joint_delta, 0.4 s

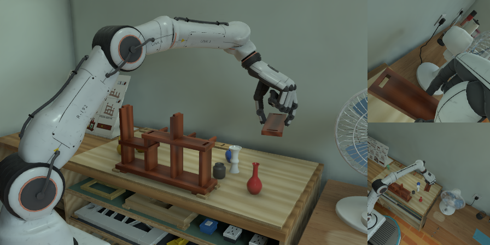R joints 17 34 59 -59 84 45, 726 -318 194, 0 -2 -100, 20 -98 2, 33, tips 21 30 176, 22 104 178, 9 64 89, -14 61 79, -31 60 72. Torso joints 405. Base. Camera -297 -606 475, 82 51 -28, 53 -85 0

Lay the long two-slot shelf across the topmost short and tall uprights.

R480387628561415447485t503533492i503467492m500500500r500500500l501500500 B500500500
